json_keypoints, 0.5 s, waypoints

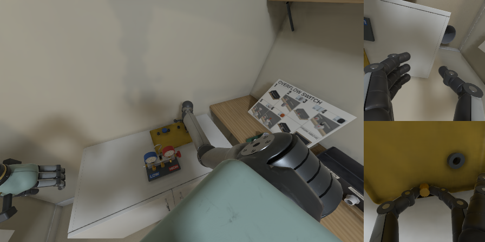R 567 -476 24, 0 0 -100, 92 -40 0, 13, tips 0 -16 144, 23 94 137, 0 15 146, -23 93 137. L 501 211 318, 19 -4 -98, 19 98 0, 52, tips 0 36 145, 23 -34 147, 0 -34 147, -23 -34 147. Base. Head -40 46. Camera 117 -52 758, 53 -45 -72, -64 -77 0
{"right": {"points": [567.2, -475.8, 144.2, 552.3, -469.2, 24.2, 582.4, -482.3, 24.2], "thumb": [0.0, -15.9, 144.0], "index": [23.0, 93.8, 136.6], "middle": [0.0, 14.6, 145.7], "ring": [-23.0, 92.6, 137.2]}, "left": {"points": [478.6, 215.8, 436.2, 508.0, 246.7, 318.4, 494.0, 176.0, 318.4], "thumb": [0.0, 35.9, 144.8], "index": [23.0, -33.6, 147.0], "middle": [0.0, -33.9, 146.6], "ring": [-23.0, -33.8, 146.6]}, "base": [0.0, 0.0, 0.000], "head": [-0.695, 0.798]}

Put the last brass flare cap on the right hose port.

{"right": {"points": [567.0, -476.3, 160.3, 557.9, -472.4, 40.3, 576.3, -480.2, 40.3], "thumb": [0.0, -1.4, 138.2], "index": [23.0, 84.7, 142.0], "middle": [0.0, -6.8, 135.6], "ring": [-23.0, 80.6, 144.2]}, "left": {"points": [478.4, 215.8, 436.3, 507.9, 246.8, 318.5, 493.9, 176.0, 318.5], "thumb": [0.0, 35.5, 145.1], "index": [23.0, -33.8, 147.0], "middle": [0.0, -34.3, 146.4]}, "head": [-0.693, 0.798]}
